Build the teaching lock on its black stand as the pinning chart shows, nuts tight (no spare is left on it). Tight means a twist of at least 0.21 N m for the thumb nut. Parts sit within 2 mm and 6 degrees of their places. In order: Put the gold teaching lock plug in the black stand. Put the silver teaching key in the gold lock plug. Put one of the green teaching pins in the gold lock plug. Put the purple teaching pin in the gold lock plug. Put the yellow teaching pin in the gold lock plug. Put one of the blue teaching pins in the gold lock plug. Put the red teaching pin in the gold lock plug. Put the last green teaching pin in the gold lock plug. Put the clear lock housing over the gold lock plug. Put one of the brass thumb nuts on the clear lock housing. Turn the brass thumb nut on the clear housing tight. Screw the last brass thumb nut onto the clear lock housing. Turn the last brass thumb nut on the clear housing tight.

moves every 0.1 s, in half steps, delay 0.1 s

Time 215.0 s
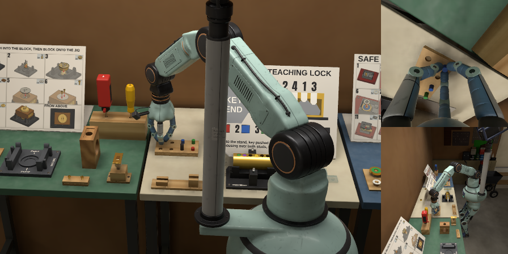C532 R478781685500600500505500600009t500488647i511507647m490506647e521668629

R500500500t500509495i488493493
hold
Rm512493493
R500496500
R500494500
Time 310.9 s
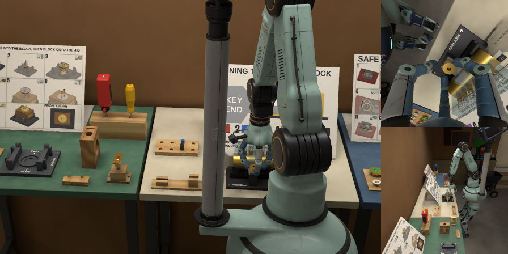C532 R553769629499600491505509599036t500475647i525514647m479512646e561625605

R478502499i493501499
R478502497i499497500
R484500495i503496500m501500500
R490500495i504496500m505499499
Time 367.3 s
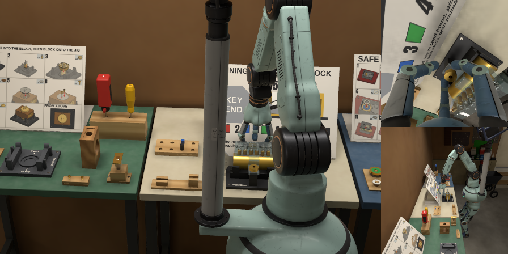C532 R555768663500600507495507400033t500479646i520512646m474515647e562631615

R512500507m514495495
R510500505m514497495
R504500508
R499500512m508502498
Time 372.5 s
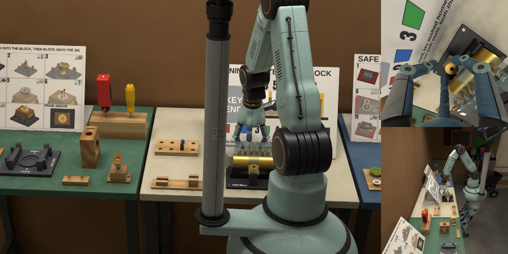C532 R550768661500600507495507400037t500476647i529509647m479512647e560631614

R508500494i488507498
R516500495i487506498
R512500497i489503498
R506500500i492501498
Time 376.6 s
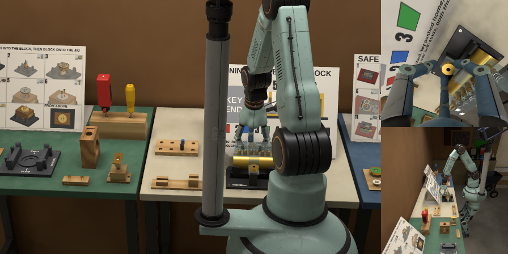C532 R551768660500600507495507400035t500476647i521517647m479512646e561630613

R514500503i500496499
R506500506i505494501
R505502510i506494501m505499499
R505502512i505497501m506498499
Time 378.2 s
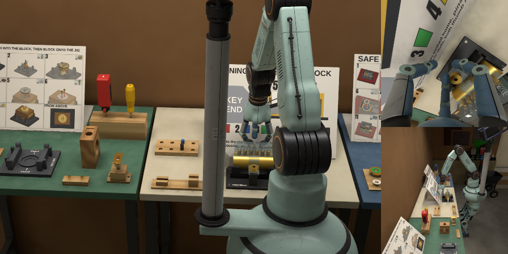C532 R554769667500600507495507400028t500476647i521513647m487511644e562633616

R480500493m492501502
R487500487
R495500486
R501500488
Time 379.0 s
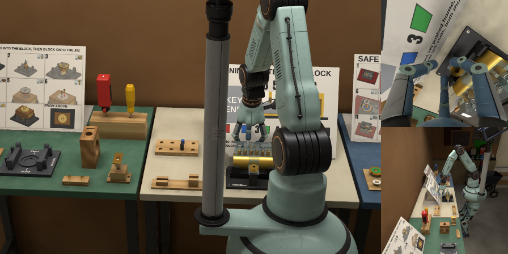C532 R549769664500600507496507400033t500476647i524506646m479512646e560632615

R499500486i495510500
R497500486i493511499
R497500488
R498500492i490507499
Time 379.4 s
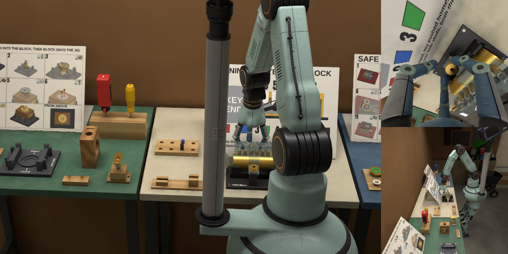C532 R550769661500600507495507400036t500476647i528509647m479512646e560631614

R506500496i488505498
R516500497i488502498
R514500497i490500497
Ri492500498
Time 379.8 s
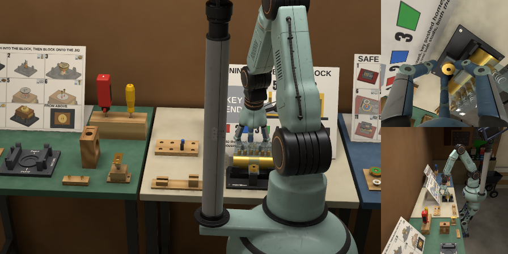C532 R551769660500600507495507400035t500476647i520518647m479512646e561631613

hold
Ri497499499
R502500500i498498499
R508500502i499497499
R514500505i500497500
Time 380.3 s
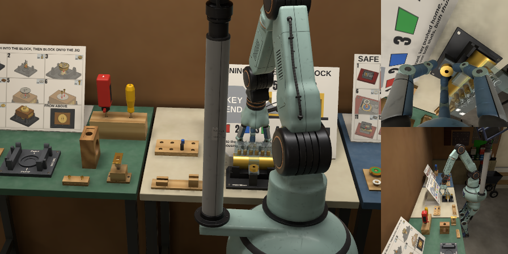C532 R553769660500600507495507400033t500476647i516518646m479512646e561631613

R512500505i504495501
R508500506i505496501
R505502510i505498501m504498499
R503502512m506497499
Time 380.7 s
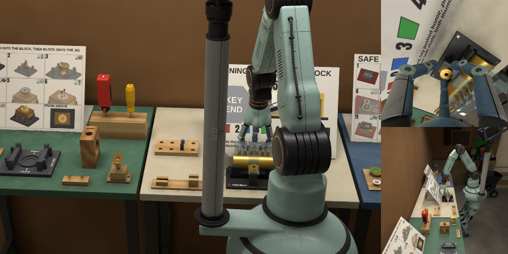C532 R554769661500600507495507400036t500476647i519512646m474515648e562631614

R503502514m508496498
R507500514i501500500m509495498
R509500512m510494497
R509502510m511494497
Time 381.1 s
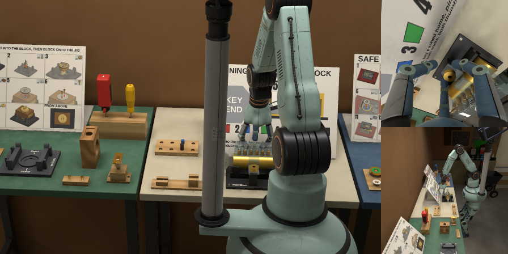C532 R555769663500600507495507400038t500476647i521513647m472515648e562631615

R510502507m513495497
R510500507m513497496
R507500512m512499497
R499500512m510501497
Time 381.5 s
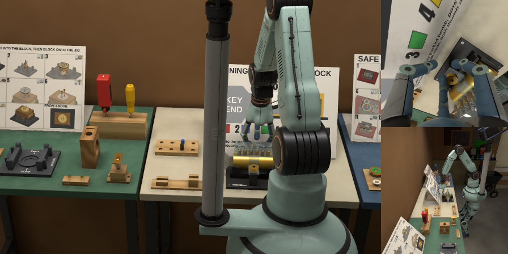C532 R556769665500600507495507400032t500476647i521512646m480508646e563632616

R486500509
R474498503m502502499
R468498500m495502501
R470500498m492502502
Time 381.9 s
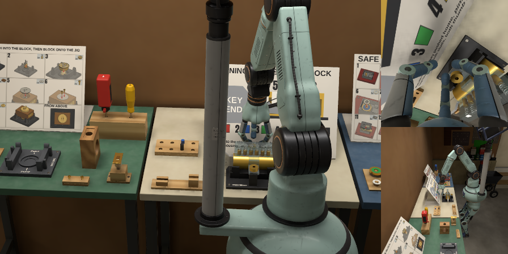C532 R553769667500600507495507400028t500476647i521512646m487510644e562633617

R480502493m493502502
R487500489
R497500486m498501501
R501500488i497503500
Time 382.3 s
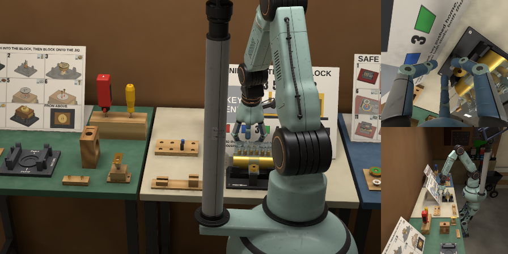C532 R549769665500600507495507400034t500476647i524509647m480512646e559633616

R503500488i497504500
R505500486
R505500484i498506501
R501500484i498508501
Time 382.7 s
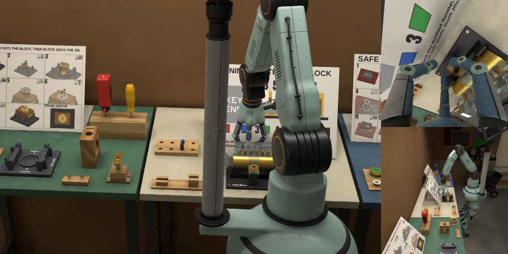C532 R550769663500600507496507400033t500476647i524505646m479513646e560632615

R499500484i497508501
R497500486i495509500
R497500490i493509499
R500500492i491508499
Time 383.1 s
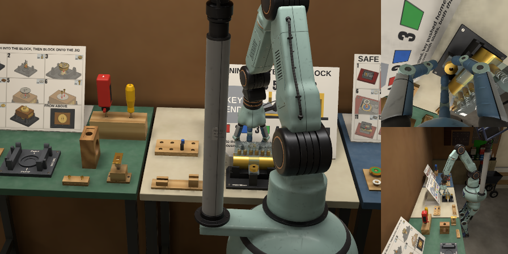C532 R550769661500600507495507400037t500476647i528509648m479513646e560631614

R508502494i489507498
R516500497i488505498
R522500501i489503497
R522502503i492501498
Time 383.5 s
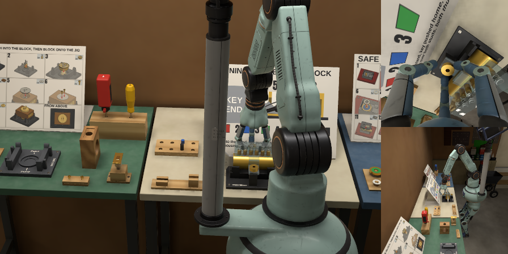C532 R552769660500600507495507400034t500476647i519518647m479513646e561631613

R514502505i502495500
R506502508i506494501
R505502510m505498499
R505502512i504498501m507496499
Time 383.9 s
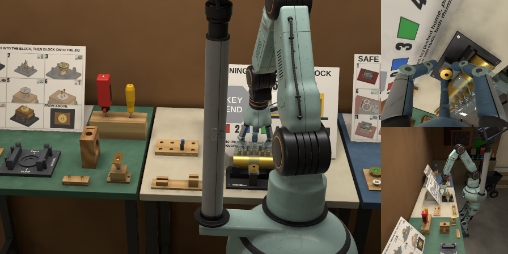C532 R554769661500600507495507400036t500476647i519514646m474516648e562631614

R505502514m508495498
R505502514m510494497
R507502512m511494497
R511502509m512494497
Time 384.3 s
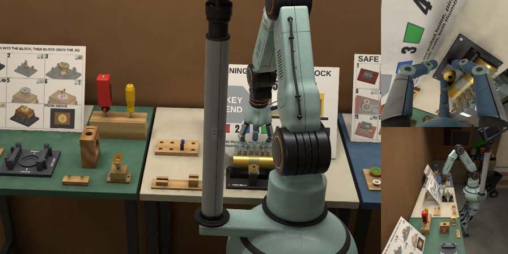C532 R555769663500600507495507400037t500476647i521513647m473514648e562632615

R512500507m513495497
R510500505m513497496
R505500510
R497500512m508501497
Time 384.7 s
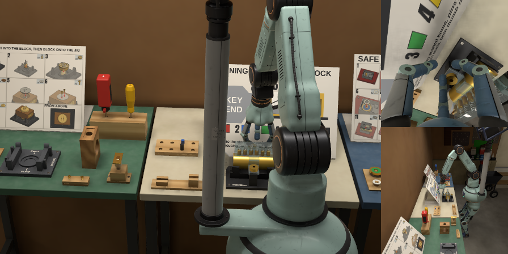C532 R557769665500600507495507400031t500476647i521513647m480507646e563632616

R484500509m505503499
R474500503m498503501
R468500502m494503502
R470500500m493502502
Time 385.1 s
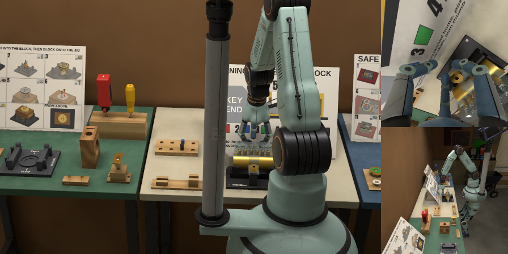C532 R553769666500600507495507400029t500476647i521513647m486510644e562633617

R478498493m494502502
R487498487
R497500486
R503500488
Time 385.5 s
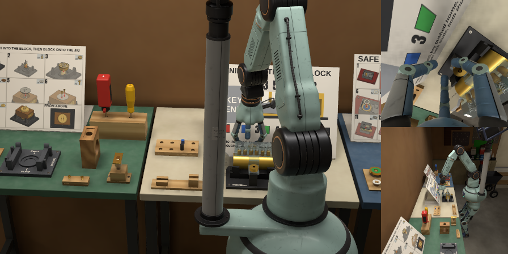C532 R549769665500600507495507400034t500476647i524509647m479512646e559633616

R505500488i497504500
R505500486
R503500484
R501500484i497506500
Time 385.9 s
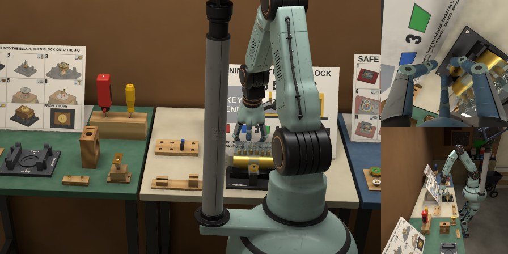C532 R550769663500600507496507400034t500476647i524507647m479513647e560632615

R499500486i496507500
R499500486i494508499
R497500488i493509499
R498500492i491508499
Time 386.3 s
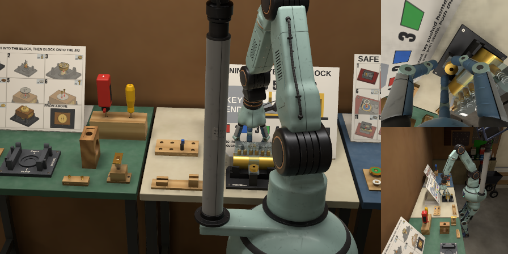C532 R550769661500600507495507400036t500476647i528508647m479513647e560631614

R508500494i489507498
R516500495i487506498
R514502497i489503497
Ri492502498
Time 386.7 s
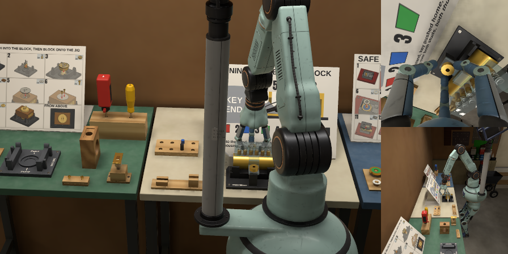C532 R552769660500600507495507400034t500476647i519518646m479513647e561631613

R500500500i495501499
hold
R500500500i498499500
R508500502
R516500505i499498500
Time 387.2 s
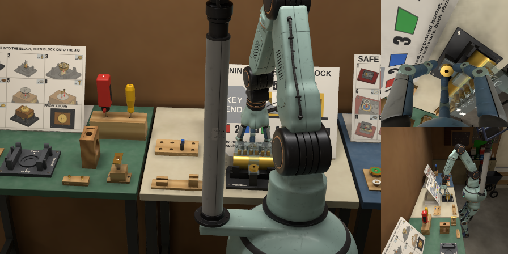C532 R552769660500600507495507400033t500476647i516519646m479513647e561631614

R512500507i504495500
R506502508i506495501m503498499
R504502508m505497499
R503502510m506495498
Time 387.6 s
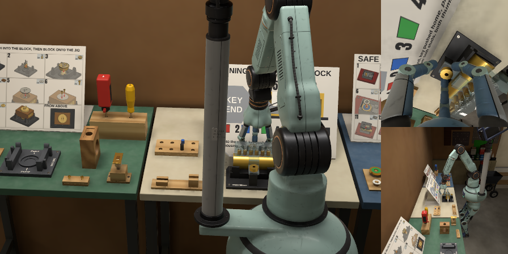C532 R554769661500600507495507400036t500476647i518514646m474516648e562631614

R505502512i502499500m508495498
R507500514m509494497
R509500514m511494497
R511502511m512494497
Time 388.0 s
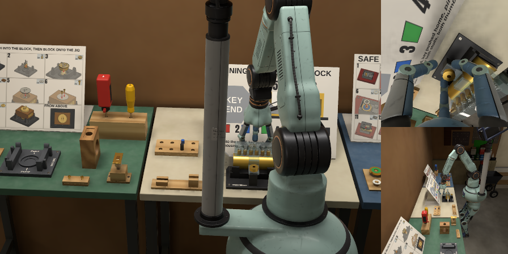C532 R555769663500600507495507400037t500476647i521512646m472514648e562631615

R510502507m513495496
R510500507m513497496
R505500510
R499500512m509501498
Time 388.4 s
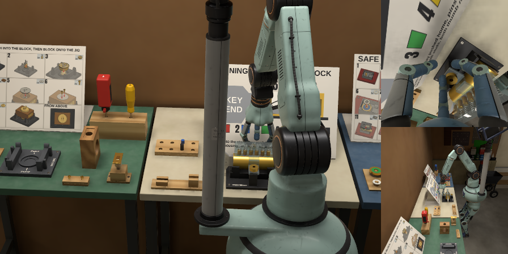C532 R556769665500600507495507400032t500476647i521512646m479508646e563632616

R486500509m505503499
R474500503m500503500
R468500500m494503502
R470500498m492502502
